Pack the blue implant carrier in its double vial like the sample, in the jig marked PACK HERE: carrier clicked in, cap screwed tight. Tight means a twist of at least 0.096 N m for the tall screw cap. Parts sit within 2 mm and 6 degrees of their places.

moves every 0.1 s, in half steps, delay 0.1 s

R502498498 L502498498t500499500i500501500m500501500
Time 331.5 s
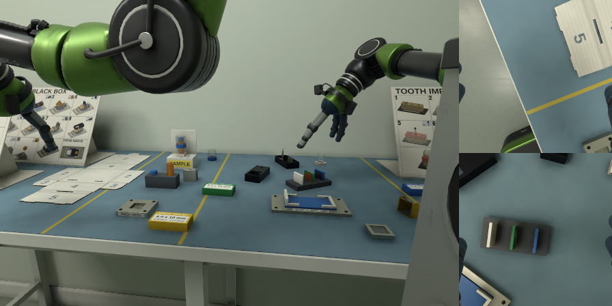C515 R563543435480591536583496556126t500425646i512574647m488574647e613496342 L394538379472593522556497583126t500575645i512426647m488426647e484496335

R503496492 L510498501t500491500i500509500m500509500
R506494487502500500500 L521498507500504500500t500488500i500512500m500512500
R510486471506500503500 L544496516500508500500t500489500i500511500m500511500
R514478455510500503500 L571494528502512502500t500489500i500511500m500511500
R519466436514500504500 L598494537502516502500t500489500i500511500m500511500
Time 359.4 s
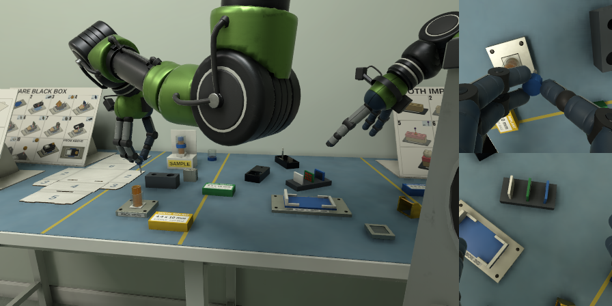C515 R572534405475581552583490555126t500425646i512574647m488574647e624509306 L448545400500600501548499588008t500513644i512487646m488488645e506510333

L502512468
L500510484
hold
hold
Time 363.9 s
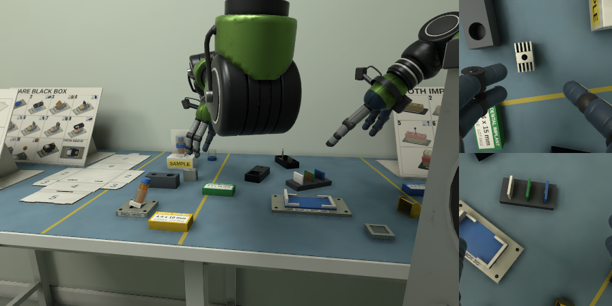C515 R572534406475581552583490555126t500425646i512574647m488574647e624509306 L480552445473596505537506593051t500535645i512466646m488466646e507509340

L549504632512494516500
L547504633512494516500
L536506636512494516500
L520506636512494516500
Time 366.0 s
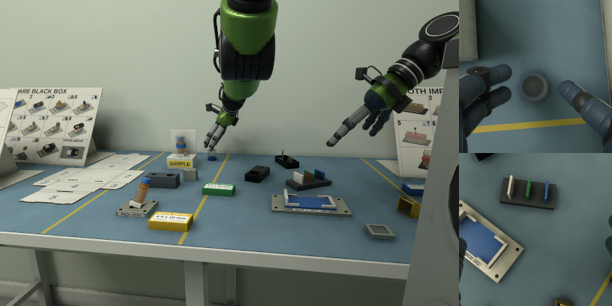C515 R572534405475581552583490555126t500425646i512574647m488574647e624509305 L485560495454588514529500596042t500530645i512470646m488470646e508492386

L502536498t500495499i500504500m500504500
L500530498t500499500i500500501m500500501
L500520498t500496500i500503500m500503500
L500512498t500497501i500505500m500504500
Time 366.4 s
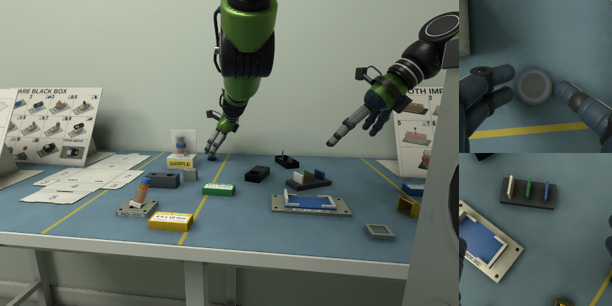C515 R572534405475581552583490555126t500425646i512574647m488574647e624509305 L485566495454588514529500596036t500526645i512473647m488473646e508490388

Lt500497501
Lt500496500i500505500m500504500
Lt500495500i500505500m500504500
Lt500500499i500499500m500504500
Lt500496499i500503499m500502500
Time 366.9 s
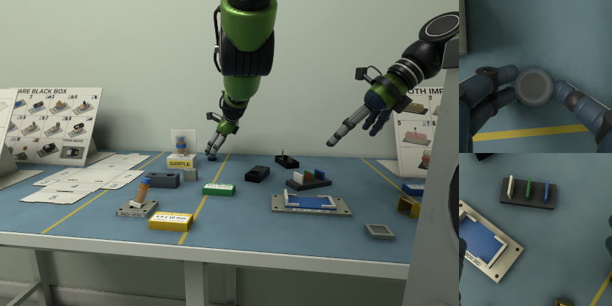C515 R572534405475581552583490555126t500425646i512574647m488574647e624509305 L485567495454588514529500596028t500523646i512478647m488477647e508489389

Lt500492497i500506498m500505498
hold
L501490496
L501480496i500506498
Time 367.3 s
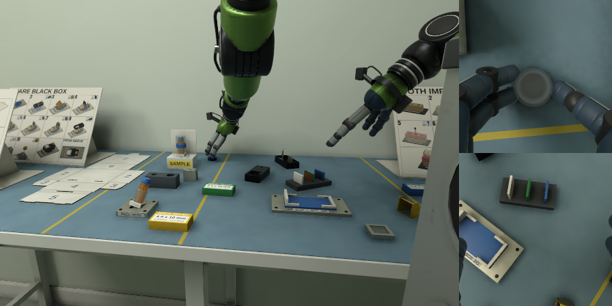C515 R572534405475581552583490555126t500425646i512574647m488574647e624509305 L485567495454588514529500596027t500522645i512478646m488477646e508489389

L501464496i500507498
L501448496t500493498m500506498
L503432492
L506422483500498502500t500492498
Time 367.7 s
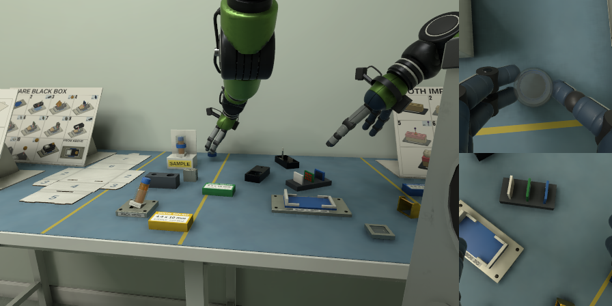C515 R572534405475581552583490555126t500425646i512574647m488574647e624509305 L485562495454588514529500596027t500522645i512478646m488477646e508491387

L514420459500494502500m500506499
L518422438500490502500i500508498m500507499
L522432410500484500500t500491497m500508498
L521440390500482500500t500490497i500509498
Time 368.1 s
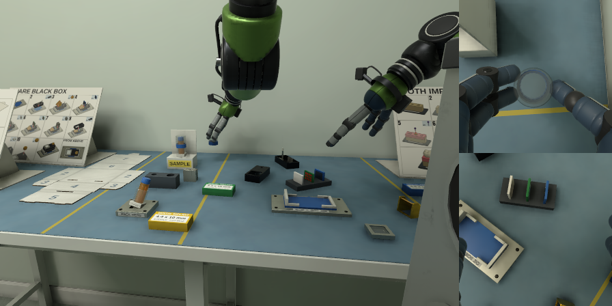C515 R572534405475581552583490555126t500425646i512574647m488574647e624509305 L487550489453587513526500597027t500521645i512478646m488477646e509496379

L509452376500480500500
L494466368498480502500
L474480361498478502500
L460490359498478502500
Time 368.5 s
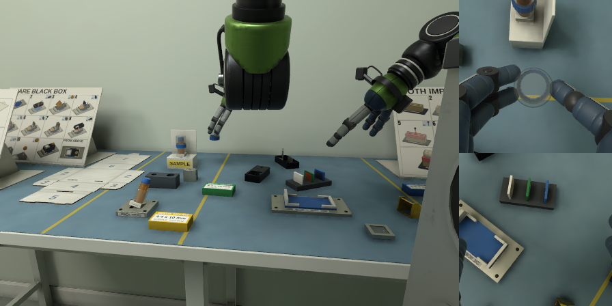C515 R572534405475581552583490555126t500425646i512574647m488574647e624509305 L489543470452587508516500599026t500521645i512478647m488477646e511504364

L453496356500478500500
L449498356500478500500
L447498356498478502500
L448498358498478502500
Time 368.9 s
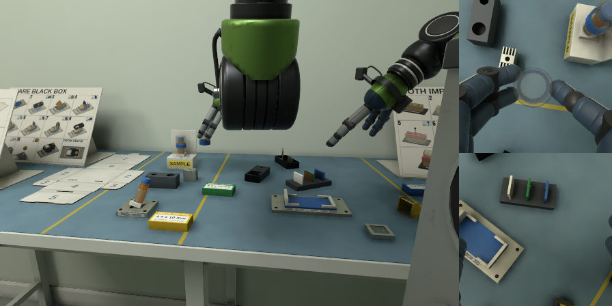C515 R572534405475581552583490555126t500425646i512574647m488574647e624509305 L482542448452587503505499600026t500521645i512478647m488477646e510509346

L448500358498478502500
L448500358500478502500
L447500358500478502500
L444500361500478500500
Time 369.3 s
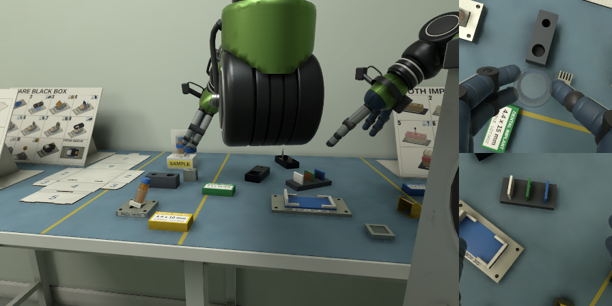C515 R572534405475581552583490555126t500425646i512574647m488574647e624509305 L474542425451587497493500600026t500521645i512478647m488477646e510510327

L437502368498478500500
L427504379498480500500
L415510396498480502500
L409514411500482502500
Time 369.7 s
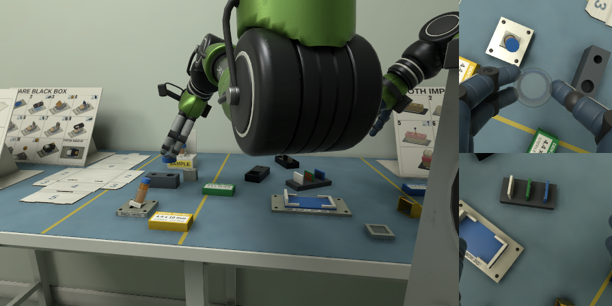C515 R572534405475581552583490555126t500425646i512574647m488574647e624509306 L464543405453588491482500598026t500521645i512478647m488477646e514508311

L417520430500484502500
L432524449500488502500
L456522468500492502500
L476518483
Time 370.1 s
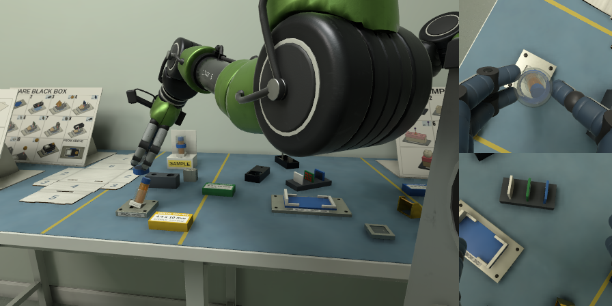C515 R572534405475581552583490555126t500425646i512574647m488574647e624509306 L451546394453587487474500597026t500521645i512478647m488477646e521507308

L489512490
hold
hold
hold
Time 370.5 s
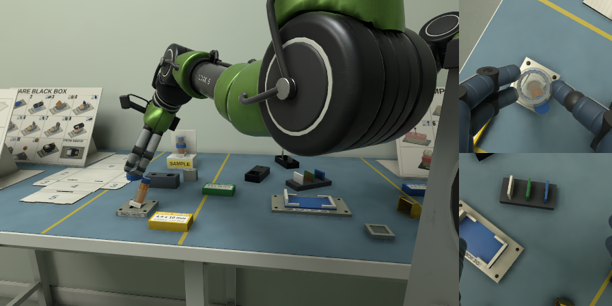C515 R572534405475581552583490555126t500425646i512574647m488574647e624509306 L449548392453587486473500596026t500521645i512478647m488477646e522507308

L500502500
L500504500498500500500
L500512502496500497500
L500518502
L500530502t500491498i500509497
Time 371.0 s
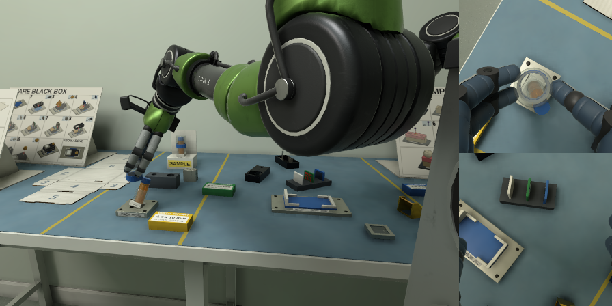C515 R572534405475581552583490555126t500425646i512574647m488574647e624509306 L449549392453587485473501596026t500521645i512478647m488477646e522507309

L500540500498500498500
L500542498
L500540498
L500528498
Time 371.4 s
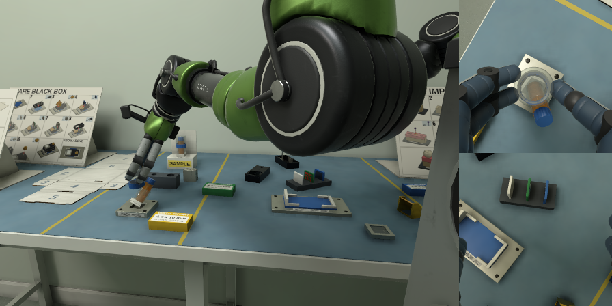C515 R572534405475581552583490555126t500425646i512574647m488574647e624509306 L449554393454588484473503596026t500522645i512479646m488478646e522507309

L500522498
hold
L500506498
L500504498
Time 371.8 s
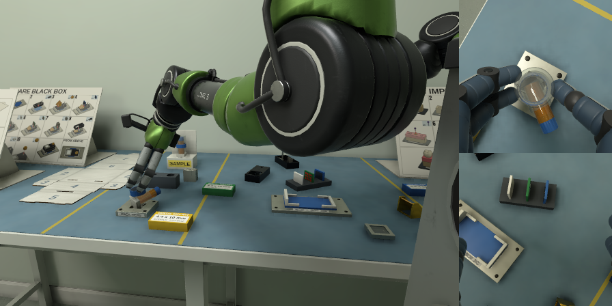C515 R572534405475581552583490555126t500425646i512574647m488574647e624509306 L449558393454588484473503596026t500522645i512479646m488478646e522507309

hold
hold
L500500498
L500496498
L500486498
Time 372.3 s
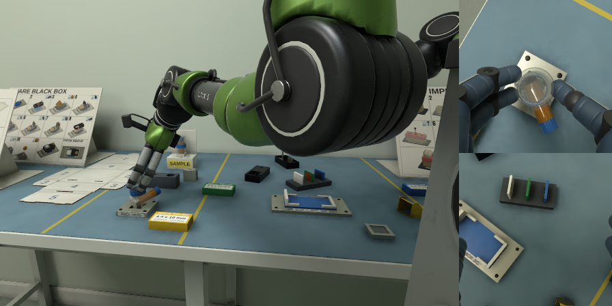C515 R572534405475581552583490555126t500425646i512574647m488574647e624509306 L449558393454587484473503596026t500522645i512479646m488478646e522507309

L498476498
L490466499502504500500
L480464497502508500500
L456474496500520500500
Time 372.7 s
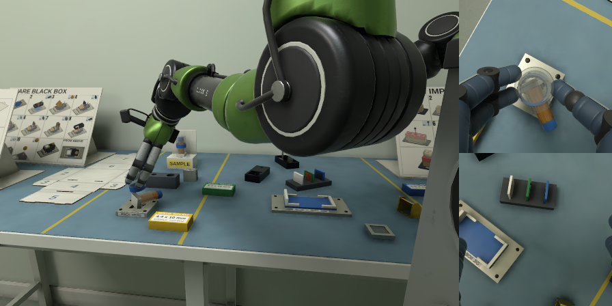C515 R572534405475581552583490555126t500425646i512574647m488574647e624509306 L448554393454588485474503596026t500522645i512479646m488478646e522507309

L432486495500530500500
L414498494500536500500
L408510494500536500500
L418522497502530502500
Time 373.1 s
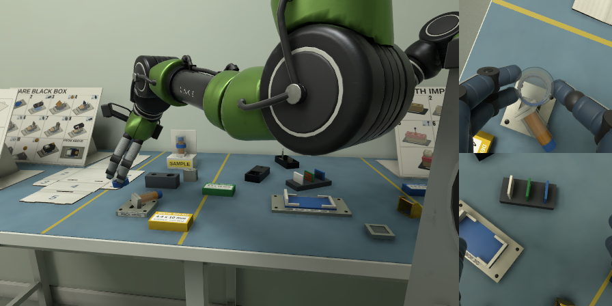C515 R572534405475581552583490555126t500425646i512574647m488574647e624509306 L438552392453588492488503599026t500522645i512479646m488478646e523508314

L430534499502522502500
L446544499502514502500
L458550500
L470544500
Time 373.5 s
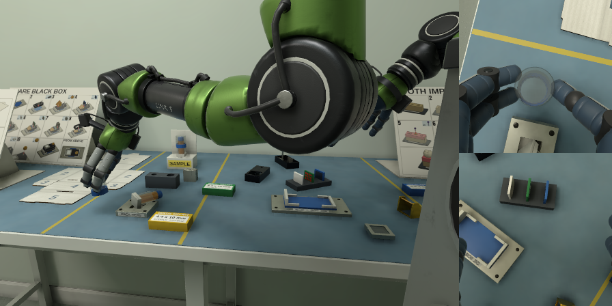C515 R572534405475581552583490555126t500425646i512574647m488574647e624509306 L427558392452588498500502600026t500522645i512479646m488478646e521509321

L480534499
L488518500500500500500
hold
hold
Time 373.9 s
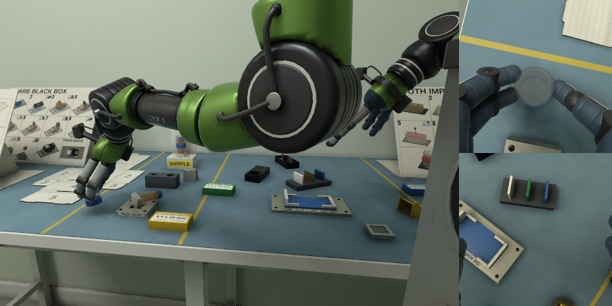C515 R572534405475581552583490555126t500425646i512574647m488574647e624509306 L423563393452588498501502600026t500522645i512479646m488478646e519509323

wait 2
L503502494499500504500
L503506490501500510500
L504510486502500516500
L504514484501500520500
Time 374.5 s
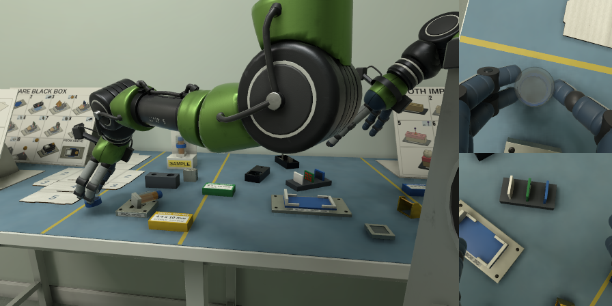C515 R572534405475581552583490555126t500425646i512574647m488574647e624509306 L423564392450586498501503600026t500522645i512479646m488478646e520509322

L504516486502500518500
L504518488502500514500
L501514492t500490497i500507498
L501512496
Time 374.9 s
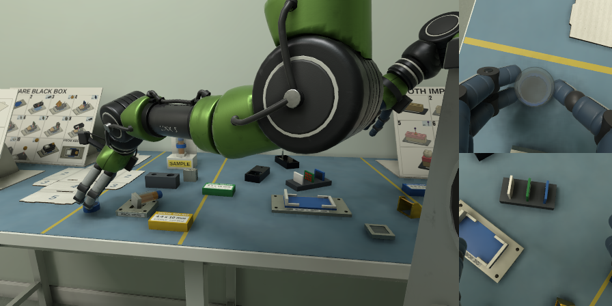C515 R572534405475581552583490555126t500425646i512574647m488574647e624509306 L424566390442582499501502600026t500522645i512479646m488478646e523509320

hold
L500504498
hold
hold
Lt500492498i500505499m500506499
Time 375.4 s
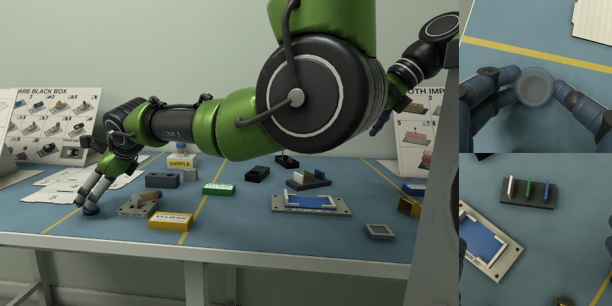C515 R572534405475581552583490555126t500425646i512574647m488574647e624509306 L424568390441581499501502600026t500522645i512479646m488478646e523508319

Lt500497500i500502500m500502500
Lt500501500i500499500m500499500
Lt500502500i500498500m500498500
Lt500503500i500497500m500497500
Lt500504500i500496500m500496500
Lt500510500i500491500m500492500
hold
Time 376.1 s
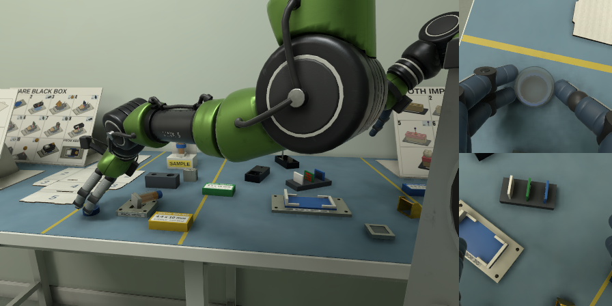C515 R572534405475581552583490555126t500425646i512574647m488574647e624509306 L424568390441581499501502600033t500526646i512475646m488474646e523509319

Li500494500
hold
Lm500499500
L500498498
L500496498
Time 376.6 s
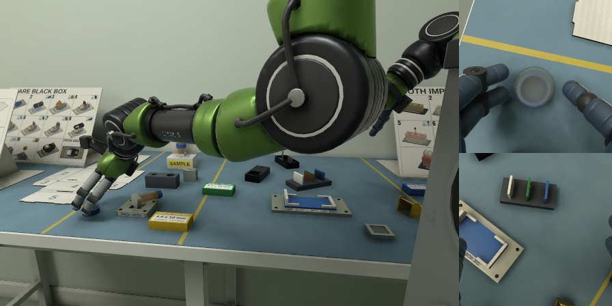C515 R572534405475581552583490555126t500425646i512574647m488574647e624509306 L424568390441581499501502600049t500534646i512468646m488468646e523509320

L500488498
L500476498
L500458498
L502442498
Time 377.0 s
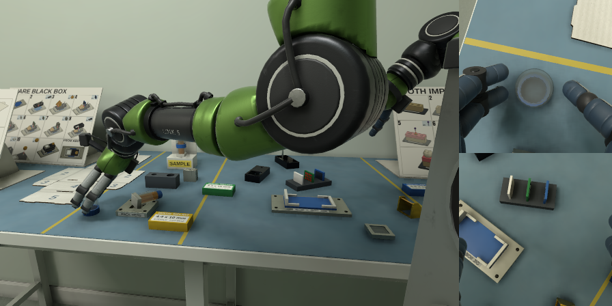C515 R572534405475581552583490555126t500425646i512574647m488574647e624509306 L424565390441581499501502600050t500534646i512467646m488468646e523508319

L512436500500498498500
L526440501500494498500
L552454507501486494500
L575470512501480490500
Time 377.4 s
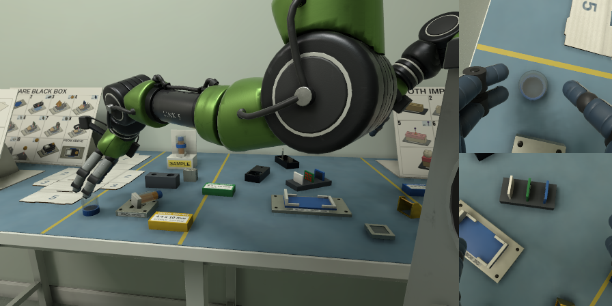C515 R572534405475581552583490555126t500425646i512574647m488574647e624509306 L426557390442581498499501600050t500534646i512467646m488468646e524508318

L595482515504476488500
L605488516504474488500
L605492516504474488500
L599496515504474488500
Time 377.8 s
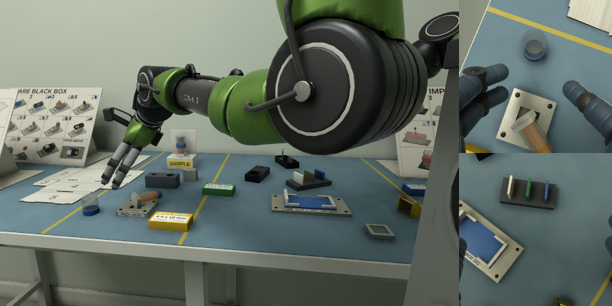C515 R572534405475581552583490555126t500425646i512574647m488574647e624509306 L440554393447585492487501599050t500534646i512467646m488468646e525507312

L575502510503480490500
L550508507503486492500
hold
hold
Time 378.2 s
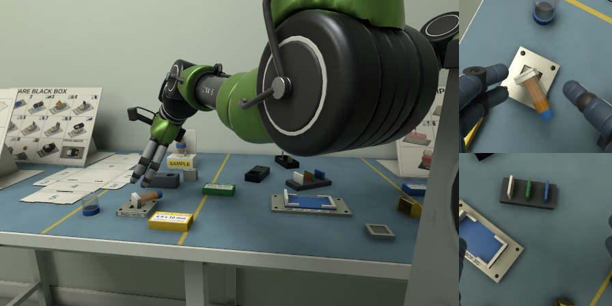C515 R572534405475581552583490555126t500425646i512574647m488574647e624509306 L452555395452587488476500597050t500534646i512467646m488468646e521506307

hold
hold
hold
L500500498501498494500t500498499i500501500m500501500
L500500498504496488500t500494499i500504500m500503500
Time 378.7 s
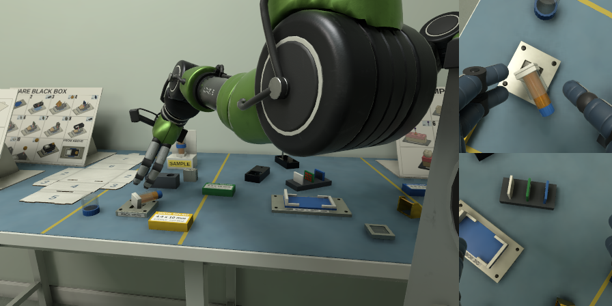C515 R572534405475581552583490555126t500425646i512574647m488574647e624509306 L453555395453588488475500597050t500534646i512467646m488468646e521506307

L498500500507492477500t500499500i500501500m500501500
L496500499511488465500t500495500i500504500m500504500
L494500499514486459500t500499500i500502500m500502500
L494500501514486457500t500496500i500503500m500502500
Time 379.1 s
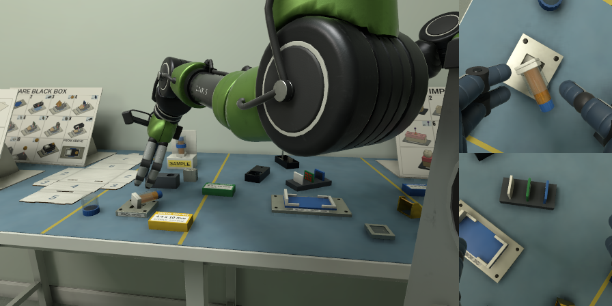C515 R572534405475581552583490555126t500425646i512574647m488574647e624509306 L453556395468594490470500595041t500529645i512471646m488471646e522507311

L494500499514484457500t500499500i500501500m500501500
L494500499516482458500t500497500i500502500m500502500
L494502497518480458500t500501500i500500501m500501500
L494504497519478462500i500500501
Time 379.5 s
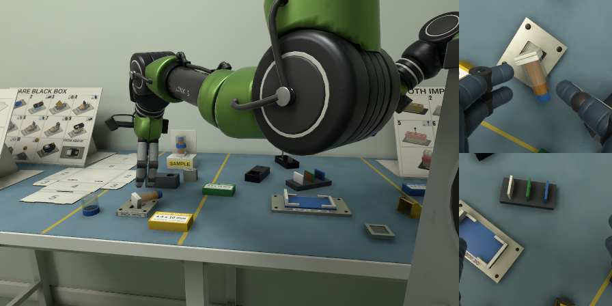C515 R572534405475581552583490555126t500425646i512574647m488574647e624509306 L452556395489599496462500593038t500527645i512472646m488472646e522508316

L495506495521476462500i500499500
L495508495521474464500
L495510495521474464500i500500499
L497510496521474466500
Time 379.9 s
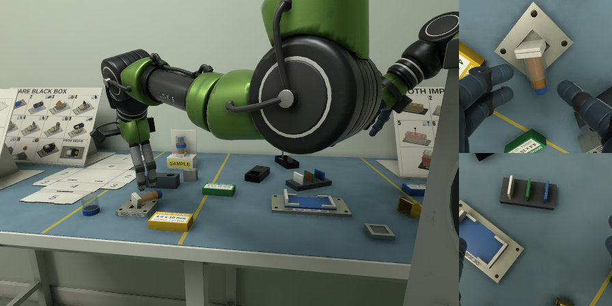C515 R572534405475581552583490555126t500425646i512574647m488574647e624509306 L452557395509599507450498587040t500529645i512472647m488472646e522509320

L497510496521474466500
L497510494521474466500
L497516494518476472500
L499522494513480478500
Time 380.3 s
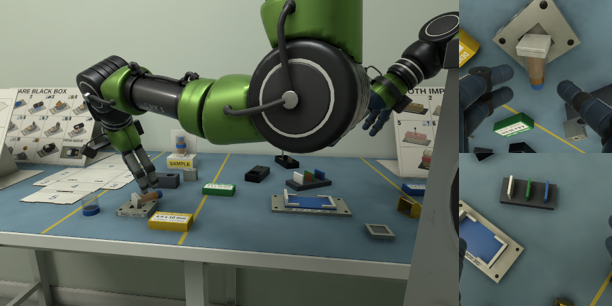C515 R572534405475581552583490555126t500425646i512574647m488574647e624509306 L452559395525595521438499579040t500529645i512472646m488472646e521509322

L499532496508486487500t500497500i500502500m500502500
L500538498t500499500m500501500
L500536498502496498500t500496500i500503500m500503500
L500528498
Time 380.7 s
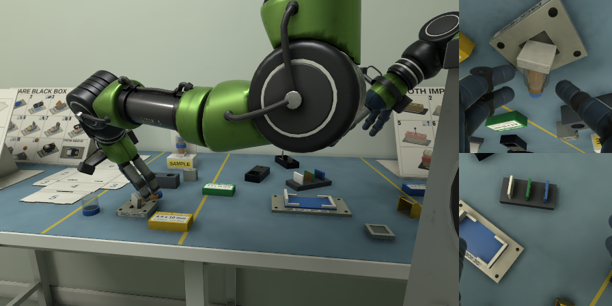C515 R572534405475581552583490555126t500425646i512574647m488574647e624509306 L451564395530591527432500574037t500527645i512473646m488473646e521509323

L500518498t500496500i500504500m500504500
Lt500496500i500504500m500504500
Lt500496500i500504500m500504500
Lt500496500i500504500m500504500
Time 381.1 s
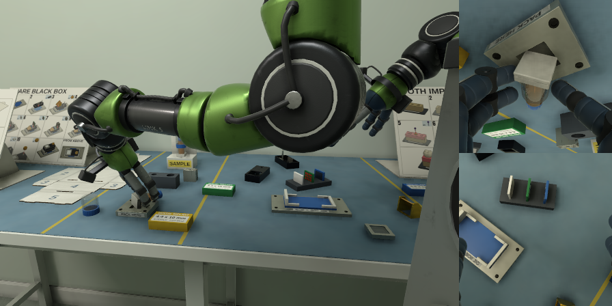C515 R572534405475581552583490555126t500425646i512574647m488574647e624509306 L451567395530591528432500573027t500522645i512478646m488478646e521509323

Lt500496500i500504500m500504500
Lt500496500i500504500m500504500
Lt500501500i500499500m500504500
Lt500498500i500501500m500501500
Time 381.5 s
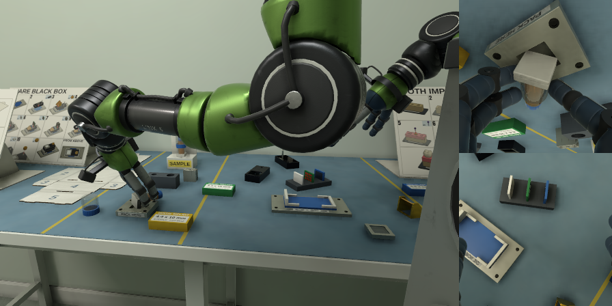C515 R572534405475581552583490555126t500425646i512574647m488574647e624509306 L451567395530591528432500573023t500520646i512479647m488481647e521509323

Lt500494498i500505499m500503499
L502494498t500489496i500508498m500506498
L500488500500502500500t500489496m500507498
L491482509498508500500i500509497m500508497
